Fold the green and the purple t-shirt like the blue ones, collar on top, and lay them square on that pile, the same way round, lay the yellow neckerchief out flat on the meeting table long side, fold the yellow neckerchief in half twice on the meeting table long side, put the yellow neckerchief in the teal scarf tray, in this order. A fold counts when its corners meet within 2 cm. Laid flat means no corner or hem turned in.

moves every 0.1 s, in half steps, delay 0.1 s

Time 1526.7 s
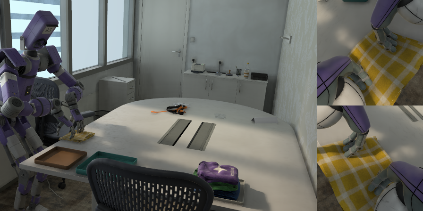C515 R356686740480598497597521515068t515506624i521588626m504589625r488589622e306624671 L364686773484598512422480559067t515494624i521412625m504412625r487412622e345632857

R483502503502502501500 L487500501
R492502501 L493500500502502501500
hold
hold
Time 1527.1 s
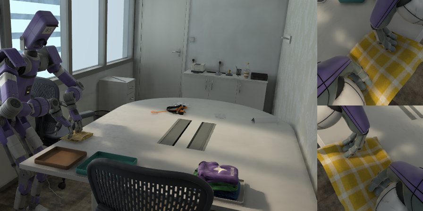C515 R352686741480598498597521513067t515506624i521588626m504588625r488589622e304625671 L361686773484598513424479561067t515494624i521412625m504412625r487412622e345632858

hold
hold
hold
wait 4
L500494500497498498500t500505500i500495500m500495500r500495500
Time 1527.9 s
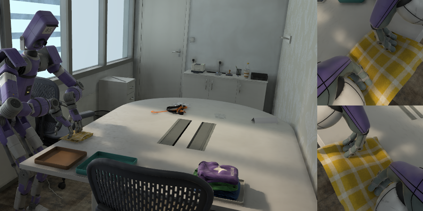C515 R352686741479598498597521513067t515506624i521588626m504588625r488589622e304625671 L361686773484598513424479561067t515494624i521412625m504412625r487412622e345632857

L499486502495498494500t500508500i500492500m500491500r500492500
L495484504493498490500i500493500r500493500
L493488503490496486500
Rm499501501 L490496500486496482500
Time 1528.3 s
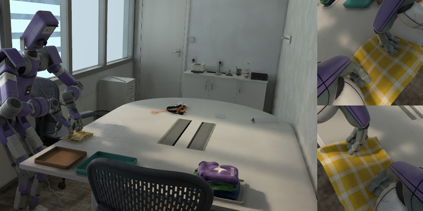C515 R352686741479598498597521513067t515506624i521588626m504588625r488589622e304625671 L361684773488599510422484561081t515501624i521405625m504405625r487405622e343632860

Ri501500499 L487506501483496478500
L486514500485496477500
L487518498483496476500e460508518
Ri499500501 L487520498483496476500e460508516
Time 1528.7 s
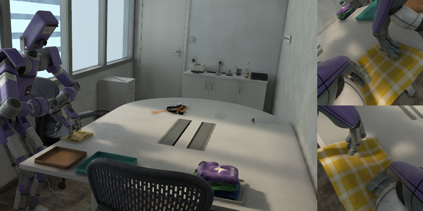C515 R352686741480598498597521513067t515506624i522588625m503588626r488589622e304625671 L359685772505600496419506559084t515502624i521404625m504404625r487404622e336633864

Rm500501500 L487522498483496476500
L487522498483496476500
Rm501501500 L488520499483496476500
L493516500484496474500
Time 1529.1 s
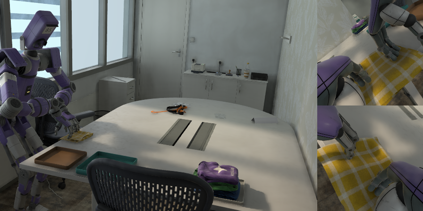C515 R352686741480598498597521513067t515506624i521588626m504588625r488589622e304625671 L356689772523596484421528554084t515502624i521404625m504403625r487403622e326636867

L494514501484498474500
L496514502484498474500
L496514502484496474500e473510496
L499512502486496475500
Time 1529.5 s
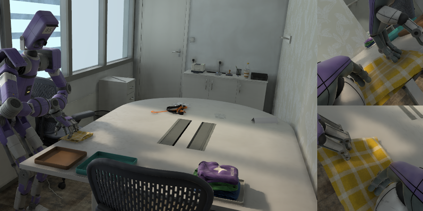C515 R352686741480598498597521513067t515506624i521588626m504588625r488589622e304625671 L356692772541587473427549547084t515503624i521404625m504403625r487403622e317638868

Ri501500499 L499510502486498475500
L499510502484498474500
L499512502484498474500
Ri500501500 L499510502486498475500
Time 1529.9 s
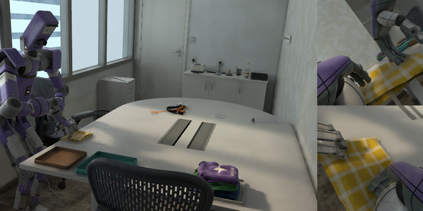C515 R352686741480598497597521513067t515506624i521587625m504588625r488589622e304625671 L356694772556576466436565540084t515503624i521404625m504403625r487403622e313640866

L500510503485498477500
L502508501487498481500
L502504501492498484500
L500502500496498492500
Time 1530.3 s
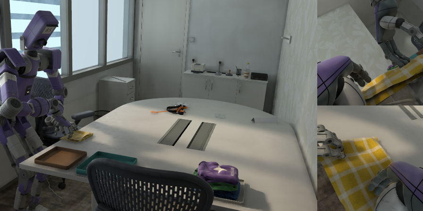C515 R352686741479598497597521513068t515506624i522588625m504588625r488589622e304625671 L357696772569559459449580530084t515503624i521404625m504403625r487403622e311644861

hold
L500500500500500500500
Rm499501501
Lt500496500i500504500m500503500r500502500
L507498497t500494500i500506500m500509500r500508500
Rm500502500 L512496496t500494500i500506500m500505500r500510500
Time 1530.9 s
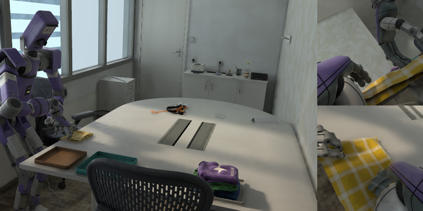C515 R352686741480598497597521513068t515506624i522588625m504588626r488589622e304625671 L357696772570557458451582529079t515500624i521407625m504405625r487405622e311645860

L516494494t500494500i500506500m500505500r500505500
L519494494i500502500m500501500r500503500
L521494495t500492500i500505500m500503500r500501500
L519492494t500499500i500502500m500501500
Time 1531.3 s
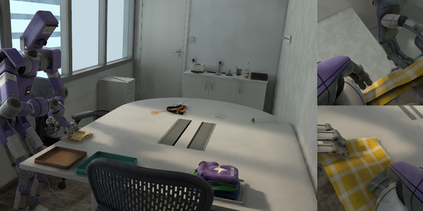C515 R352686741480598497597521513068t515506624i522588625m504588625r488589622e304625671 L360695771570558458450582529067t515494624i521413625m504411625r487413622e313645860

Rm500501500 L514490498i500501500m500502500
L507490500t500502500
L502488501
L500486500
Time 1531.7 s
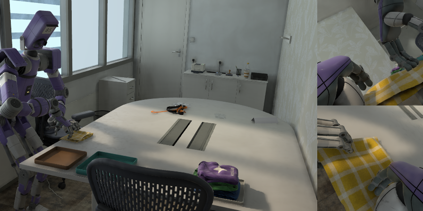C515 R352686741479598497597521513068t515506624i522588625m504588625r488589622e304625671 L363692770570557458450582529063t515492624i521415625m504413625r487413622e314644860

L498484499
L497482500
L498484503
L496486502
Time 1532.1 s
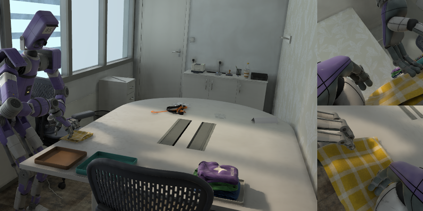C515 R352686741479598497597521513068t515506624i522588625m504588625r488589622e304625671 L362689770570558458450582529063t515492624i521414625m504413625r487413622e314643862

L496486502
Rm501501501 L497486500
L498486499
L498486499
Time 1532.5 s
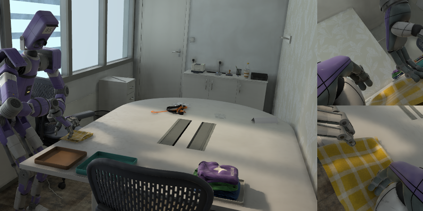C515 R352686741479598497597521513068t515506624i522588625m504588625r488589622e304625671 L362686771570558458450582529063t515492624i521414625m504413625r487413622e313642864

L500488500
L502490501
Rm500502500
hold
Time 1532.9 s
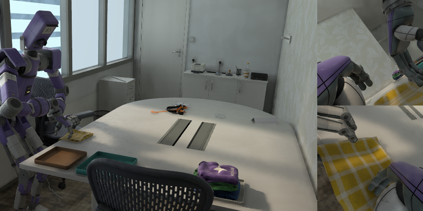C515 R352686741480598497597521513068t515506624i522588625m504588626r488589622e304625671 L362683771570557458451582529063t515492624i521414625m504413625r487413622e313641865

hold
L500496497
L500492497
L501492498
Rm499501501 L503492500
